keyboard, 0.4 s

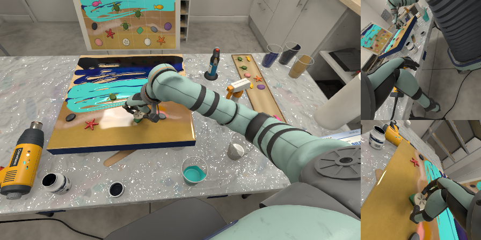R -116 482 340, 0 100 0, -94 0 35, 20, tips 13 16 90, 14 61 91, 6 37 58. L -563 512 -91, 6 100 -5, -66 0 -75, 81, tips 13 16 100, 18 -95 101, 3 -95 102. Base. Head -25 50. Camera 612, 4 83 56, 100 -5 0

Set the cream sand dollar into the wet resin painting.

R> a45 s37 e6 x3
